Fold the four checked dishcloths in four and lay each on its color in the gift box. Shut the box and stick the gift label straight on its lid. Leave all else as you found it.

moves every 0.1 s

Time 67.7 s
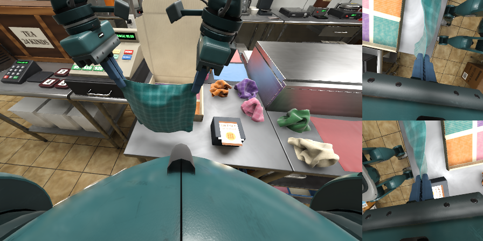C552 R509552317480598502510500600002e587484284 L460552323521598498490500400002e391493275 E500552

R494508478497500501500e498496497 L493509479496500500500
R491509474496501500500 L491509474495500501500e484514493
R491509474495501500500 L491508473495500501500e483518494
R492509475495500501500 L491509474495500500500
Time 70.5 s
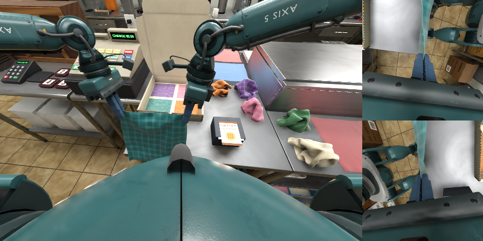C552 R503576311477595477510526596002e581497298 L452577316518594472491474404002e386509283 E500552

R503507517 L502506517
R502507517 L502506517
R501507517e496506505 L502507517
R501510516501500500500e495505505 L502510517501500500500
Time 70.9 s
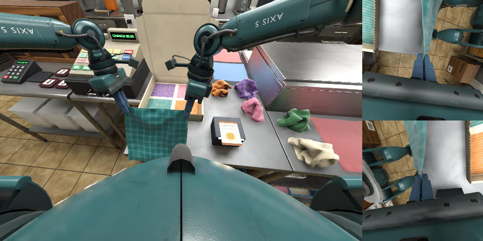C552 R504579318477595477510526596002e580500301 L453580324518594473491474404002e390510288 E500552

R501513515502500500500 L502513517502500500500
R501515515502500500500 L502515516503500500500
R502515515502500500500 L501515515
R502515516503500500500 L501514515502500499500
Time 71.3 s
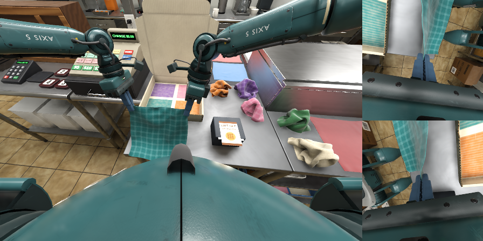C552 R505586325477595480510523597002e578504303 L453586331518595475491477403002e393513292 E500552

R501515517503500500500 L501514515503500499500
R501516516505500499500 L502515516505500500500e506503506
R501517515507501499500 L502516516507500500500e505503505
R501517515508500499500 L502516515508500499500e502504503
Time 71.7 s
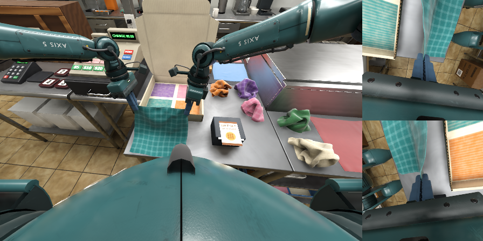C552 R505593332478597487510516598002e576507305 L454593338519597482490483402002e396515295 E500552

R501516515508500500500 L501515514508500499500
R501510510505500500500 L500509509
L500503503502500500500
L500500500
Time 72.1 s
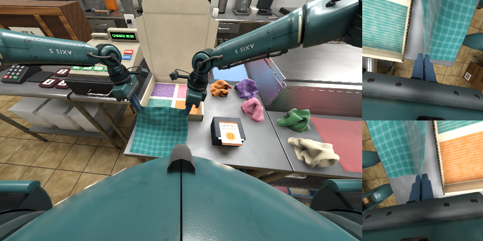C552 R506597336479597494510509599002e575508306 L455597342520597489490491401002e396516296 E500552

hold
hold
hold
R499502496504500499500 L498503496504500499500e490504493
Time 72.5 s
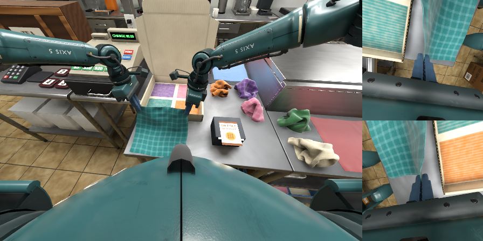C552 R506597336479598494510508599002e575508306 L454597341520598490490492401002e396516296 E500552

R499505491508500499500 L497506492508500499500e482507487
R498506489510500499500e499491496 L496506490510500499500e481506485
R498506491510500499500e500495498 L497505490511500499500
R497506492510500499500e497495498 L498505491510500499500e484505486
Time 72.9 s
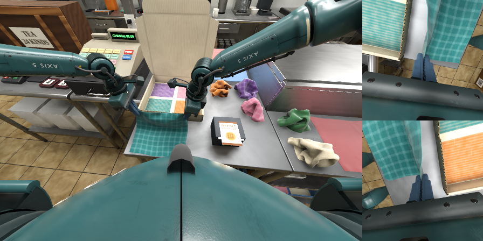C552 R505600332481598508510493599002e574504305 L453600337521598505490507401002e388518290 E500552

R497506490510500499500e495494498 L498506491509500499500e484511486
R498507487509500499500e495496499 L498508488509500499500e485511486
R498508484508500499500e495500501 L498510485508500499500e485512485
R499510483508500499500e496505503 L499510483508500499500e485514485
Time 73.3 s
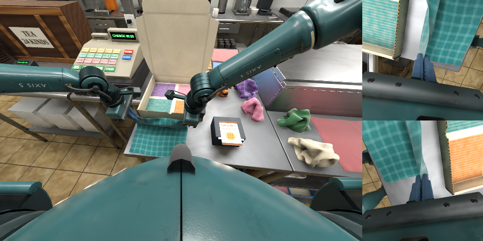C552 R504603326482596521510480598002e571503304 L452603332523596517490520402002e382523284 E500552

R498511482508500499500e498510506 L499510482508500499500e487513485
R498510482508500499500e498514507 L499509482508500499500e488510486
R498510483508500500500e495513507 L499510483507500499500e489514485
R498510484507500500500e491512506 L498511484507500499500e489518484
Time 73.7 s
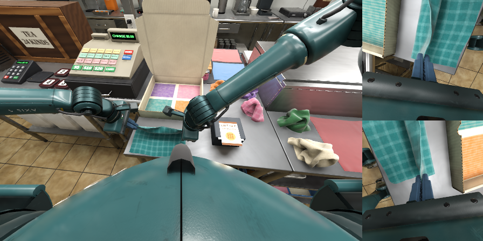C552 R503608318483593532509469595002e570508307 L452607324524593528491531405002e376529277 E500552

R498510485507500499500 L497512484507500500500e490517485
R499511485507500499500 L498511485507500499500e492513486
R499512485507500499500 L498511485507500499500
R499511485507500499500 L498511485507500499500
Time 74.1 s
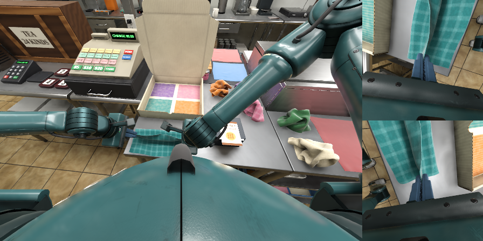C552 R502612311484589542509459591002e565514310 L451612317525589538491541409002e372535271 E500552

R499510485507500499500 L498511485506500500500
R499510487505500500500 L499510487505500500500e496514488
R499509491503500500500 L499509490504500500500e496512490
R499509492502500500500 L499509492e497509493
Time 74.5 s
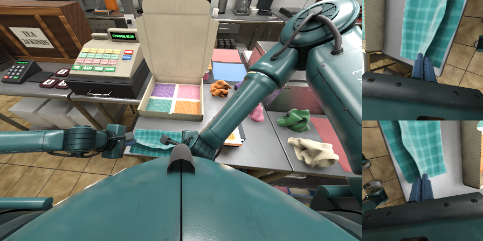C552 R502616306484586548509453588002e559521312 L450617312526586544491547412002e370540266 E500552

R499509492502500500500 L499509492502500499500e498509492
R500509492503500500500 L499509492503500499500e499508493
R500508492 L500508492e499507495
R500505495501500499500 L500505495501500500500e500507496
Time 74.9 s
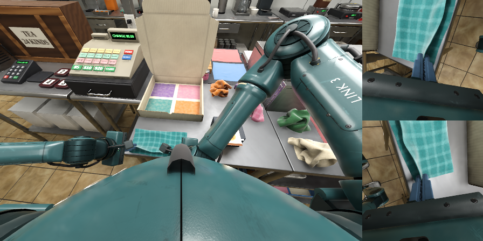C552 R502620303484585550509450586002e555526313 L450620309526585546492549413002e369544263 E500552

Le500503498
hold
hold
hold
R500500500500500500514 L500500500500500500514
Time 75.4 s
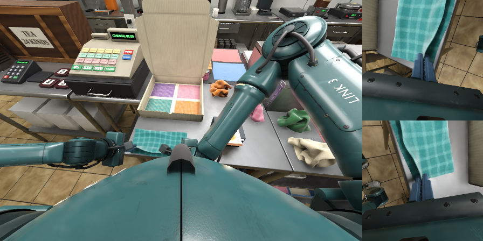C552 R502620303485585550508450586002e554526313 L450620309526585546492550414002e369544263 E500552

R500500500500500500512 L500500500500500500512
hold
hold
hold
hold
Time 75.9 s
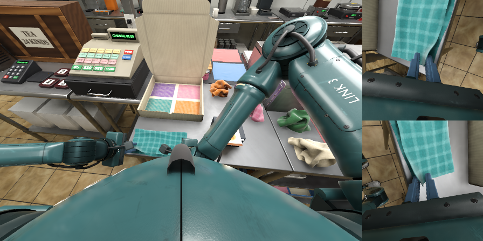C552 R502620303485585550508450586014e554526313 L450620309526585546492550414014e369544263 E500552

R505498500 L494498501
R511496499 L489496501
R513495498e510493499 L487495501
R513495498e510492499 L487495501
